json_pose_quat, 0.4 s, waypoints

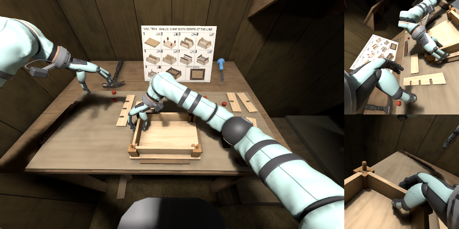R 418 141 55, -39 2 -92, 6 100 0, 23, tips 13 21 104, 21 57 106, 5 56 105. L 514 280 183, 0 0 -100, -58 82 0, 66, tips 13 0 105, 20 -79 106, 5 -79 105. Base. Head 1 42. Camera 154 3 463, 63 1 -77, 1 -100 0
{"right": {"position": [0.418, 0.141, 0.055], "rotation": [0.198, -0.027, -0.980, -0.004], "gripper": 0.023, "thumb": [0.013, 0.021, 0.104], "index": [0.021, 0.057, 0.106], "middle": [0.005, 0.056, 0.105]}, "left": {"position": [0.514, 0.280, 0.183], "rotation": [0.001, -0.302, 0.953, 0.000], "gripper": 0.066, "thumb": [0.013, 0.000, 0.105], "index": [0.020, -0.079, 0.106], "middle": [0.005, -0.079, 0.105]}, "base": [0.000, 0.000, 0.000], "head": [0.009, 0.733]}

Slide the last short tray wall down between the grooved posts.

{"right": {"position": [0.417, 0.141, 0.067], "gripper": 0.022, "thumb": [0.012, 0.022, 0.105], "index": [0.020, 0.057, 0.105], "middle": [0.005, 0.057, 0.105]}, "left": {"position": [0.518, 0.271, 0.175], "rotation": [0.002, -0.327, 0.945, -0.001]}, "head": [0.011, 0.733]}
